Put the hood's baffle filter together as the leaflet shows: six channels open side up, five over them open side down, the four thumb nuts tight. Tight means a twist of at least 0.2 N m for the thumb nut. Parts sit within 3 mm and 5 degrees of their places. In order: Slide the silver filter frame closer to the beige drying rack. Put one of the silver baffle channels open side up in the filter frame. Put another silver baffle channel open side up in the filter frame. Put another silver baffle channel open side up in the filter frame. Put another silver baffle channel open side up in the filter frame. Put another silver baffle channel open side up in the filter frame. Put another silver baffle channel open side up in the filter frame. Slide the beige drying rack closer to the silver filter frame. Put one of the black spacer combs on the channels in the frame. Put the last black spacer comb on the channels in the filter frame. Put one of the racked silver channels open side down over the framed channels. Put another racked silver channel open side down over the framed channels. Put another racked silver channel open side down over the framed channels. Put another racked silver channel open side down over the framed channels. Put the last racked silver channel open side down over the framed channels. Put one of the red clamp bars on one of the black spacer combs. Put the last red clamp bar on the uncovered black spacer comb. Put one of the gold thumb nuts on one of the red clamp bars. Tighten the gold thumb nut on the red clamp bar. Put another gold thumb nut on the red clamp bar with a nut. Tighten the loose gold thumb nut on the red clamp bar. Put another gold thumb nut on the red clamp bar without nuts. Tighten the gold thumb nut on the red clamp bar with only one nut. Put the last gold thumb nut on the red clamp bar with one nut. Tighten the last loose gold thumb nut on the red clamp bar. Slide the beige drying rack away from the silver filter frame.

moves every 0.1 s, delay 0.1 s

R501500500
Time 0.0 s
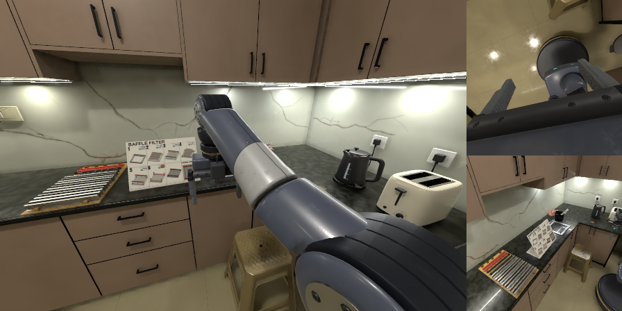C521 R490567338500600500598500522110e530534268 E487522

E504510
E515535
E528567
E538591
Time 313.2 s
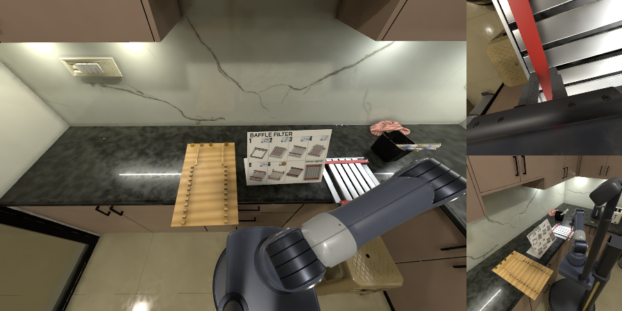C551 R683684326500600500496500600021e617582296 E500552

R499502500
R499501499
R499500498500499500500
R499500498500497500500
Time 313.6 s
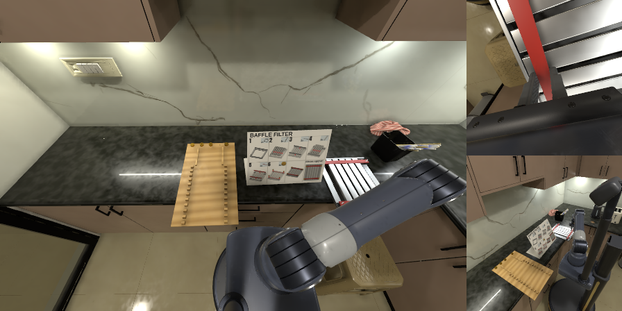C551 R683687326500600500496500600021e617583296 E500552

R500499499500498500500
R499499500500501500500
R499499502500502500500
R499499502500503500500
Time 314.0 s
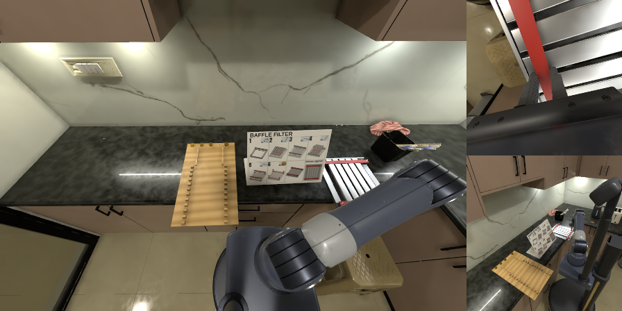C551 R683687325500600500495500600021e617583296 E500552

R499499501500501500500
R499498499500499500500
R499499499
R499500500
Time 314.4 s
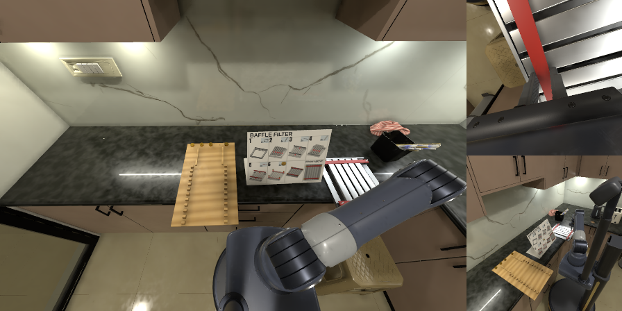C551 R683687326500600500496500600021e617584297 E500552

hold
hold
R499500500501500500515
R499500500501500500508
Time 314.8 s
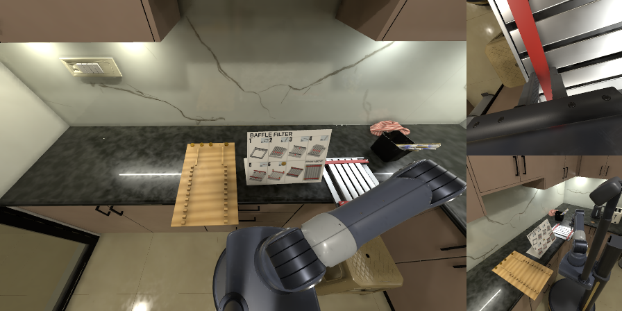C551 R683687326500600500496500600021e618584297 E500552

R499500499500500500500
hold
R499498500
R498488499
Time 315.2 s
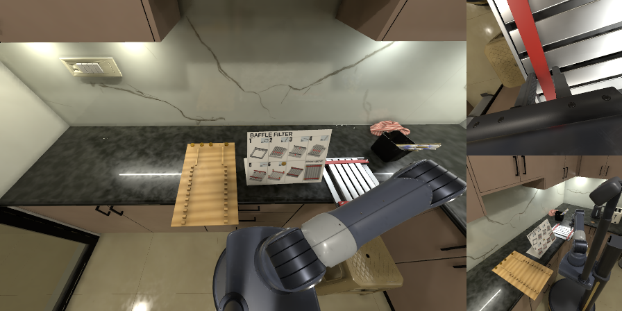C551 R683687326500600500496500600029e618584296 E500552

R499477499
R500475500
R501479501
R501487501
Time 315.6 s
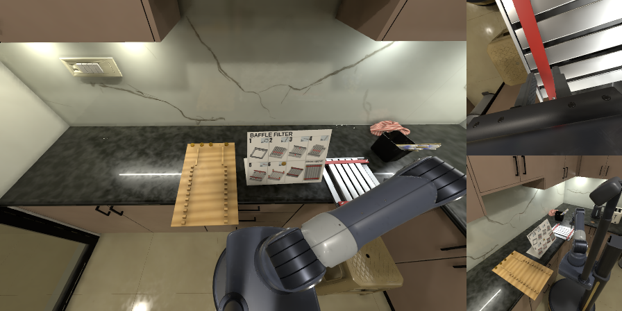C551 R683680326500600500496500600029e616579296 E500552

hold
hold
hold
hold
B500503500
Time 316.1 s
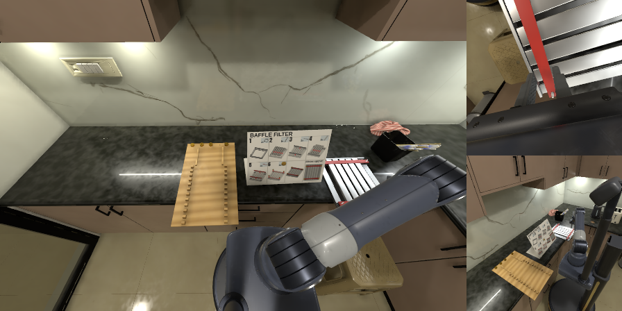C551 R684677326500600500496500600029e616578296 E500552

B500513500
B501527500
B501540499
B501550499
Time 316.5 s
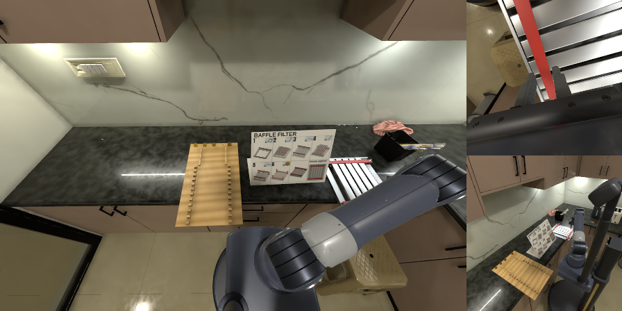C551 R683677326500600500496500600029e617578296 E500552

B501557499
B501560499
B501558499
R500500499 B501554500
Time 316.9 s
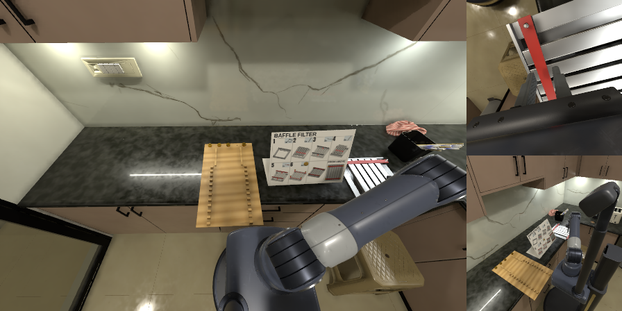C551 R684677326500600500496500600029e619578296 E500552

B501547500
B501537500
B500524499
hold
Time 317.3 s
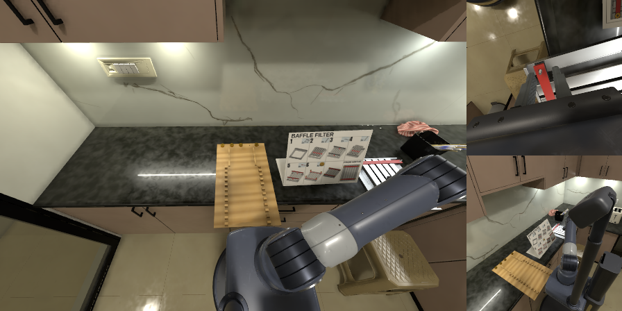C551 R684676326500600500496500600029e618578295 E500552

hold
hold
hold
hold
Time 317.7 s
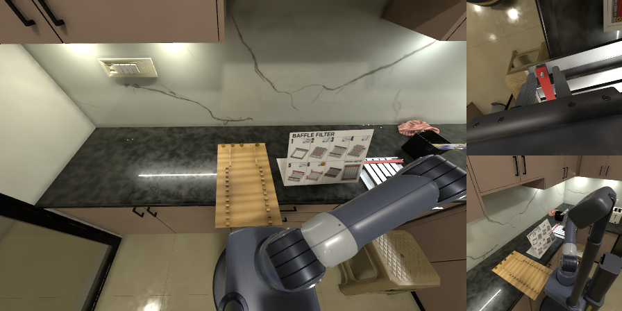C551 R684677326500600500496500600029e615578295 E500552

R488498501500500500507
R475497504
R461495507
R451495508
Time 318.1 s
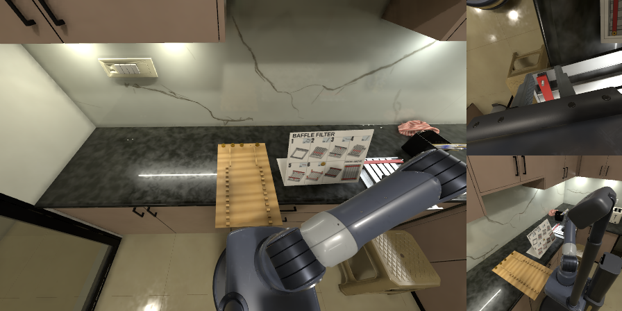C551 R677676327500600500496500600036e613574296 E500552

R446494508
R446493507
R445494506
R445494505
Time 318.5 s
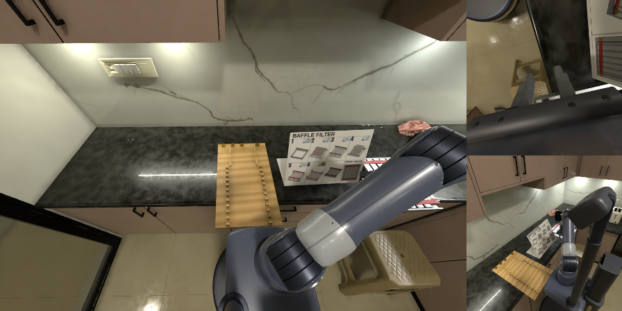C551 R653674331500600500496500600036e602559298 E500552

R446494505
R444494506
R444495505
R446496504
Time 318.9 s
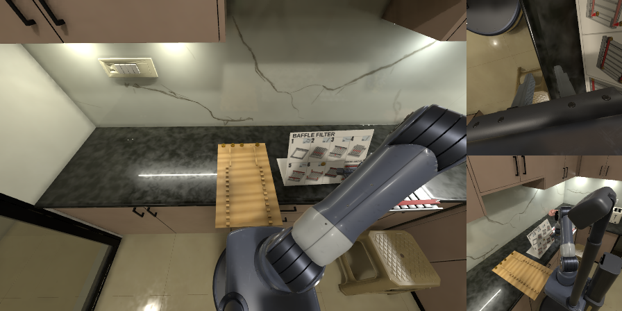C551 R629672333500600500496500600036e589548300 E500552

R447497505
R446497507
R445497507500499500500
R445497507
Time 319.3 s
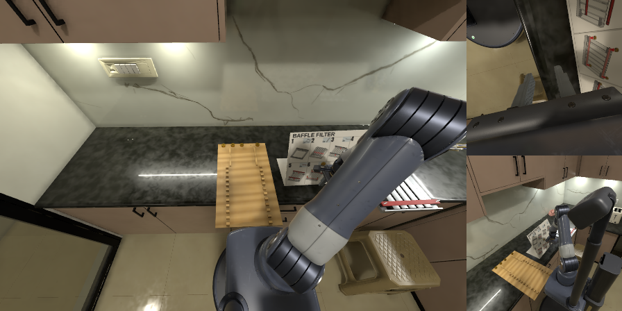C551 R605670336501600500496500600036e577541301 E500552

R445498509500499501500
R444499512500499501500
R447499514500499501500
R449499515500498501500
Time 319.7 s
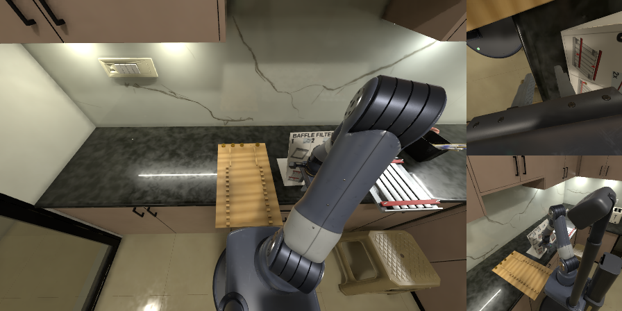C551 R584670339501600500495500600036e563537304 E500552

R450500519500497501500
R450501523500497500500
R453502528500497500500
R455502533500496501500
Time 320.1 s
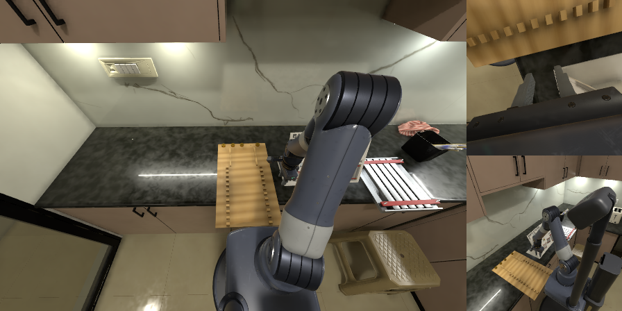C551 R559670349501600500490501600036e551537308 E500552

R458503537500494501500
R461504539501493501500
R464505541501492501500
R465506543500491501500
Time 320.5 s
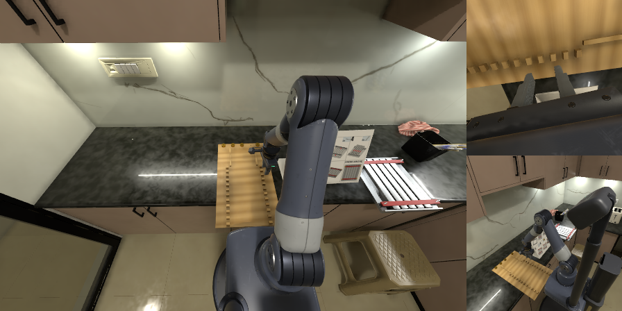C551 R541672365501600500481500598036e541542317 E500552

R466507543500490501500
R468507543501489501500
R469508543501487500500
R471508543500486500500
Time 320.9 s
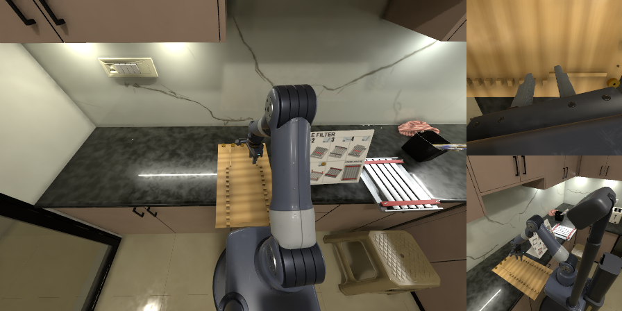C551 R528674382500600500468501595036e533551327 E500552

R473508544500486501500
R474508543501486501500
R473509544501485500500
R472510544501484500500
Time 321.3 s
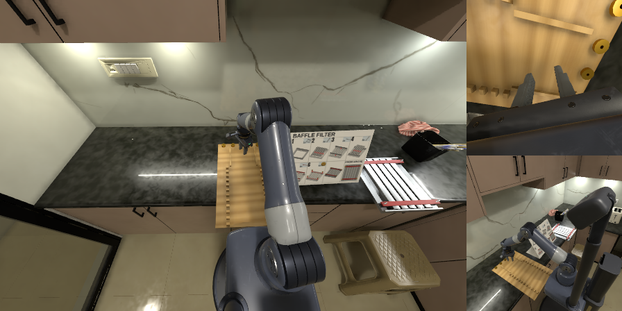C551 R515678401500600499449501586036e527565337 E500552

R472510544501485501500
R475509541501487501500
R482507530501490500500
R489504518501494500500
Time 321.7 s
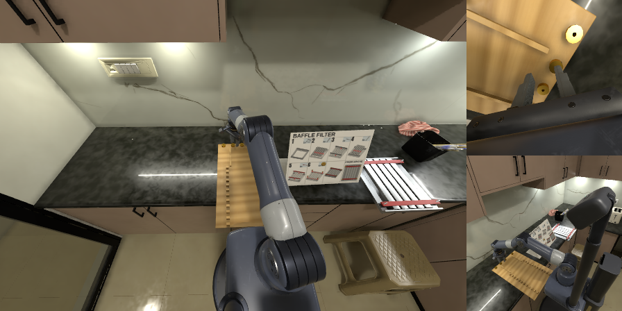C551 R503683420500600499431501572036e520587346 E500552

R496500508
hold
hold
hold
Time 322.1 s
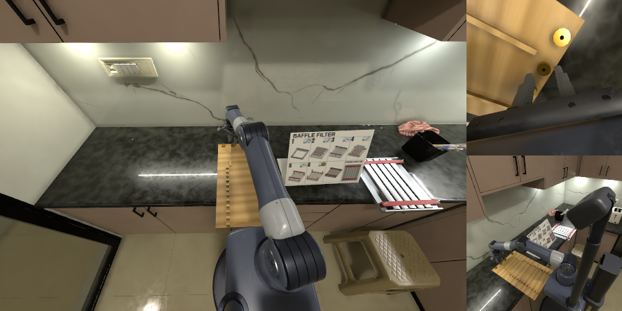C551 R500684425500600500427501569036e519595348 E500552

R501499500
R501500500
R502506500500499500500
R502512500
R501513499
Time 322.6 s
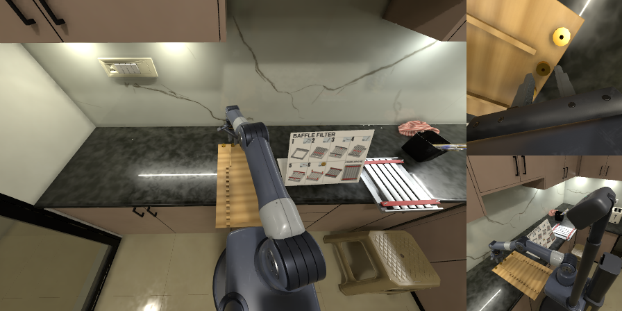C551 R500685425500600500427500568036e519597348 E500552

R501511498
R501509498
R501509498500500501500
R500505499
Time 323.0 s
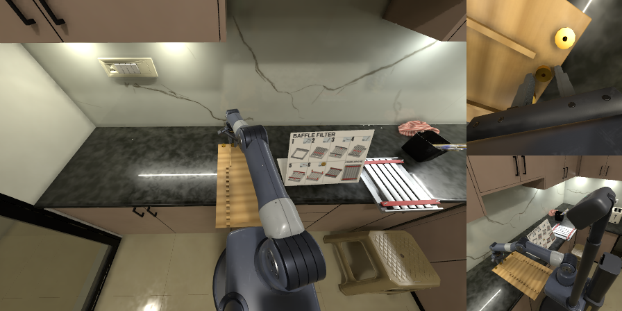C551 R501691425500600500427500568036e519600349 E500552

hold
hold
R501499499500500500464
hold
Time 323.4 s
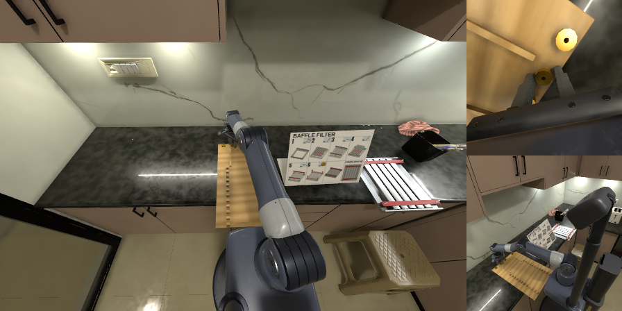C551 R501692425500600500427500568036e519601349 E500552

hold
hold
R501498499
R501493499
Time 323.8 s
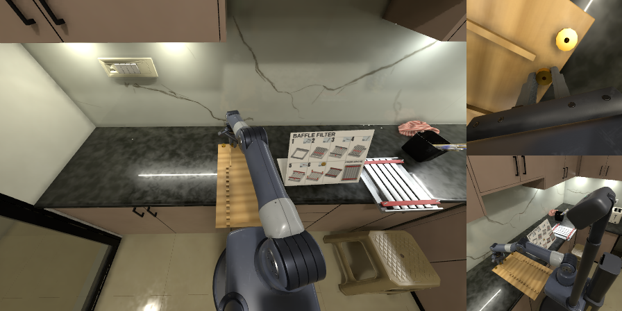C551 R501692425500600500427500568026e519601349 E500552

R501487500
R501480499
R501477499
R501480498
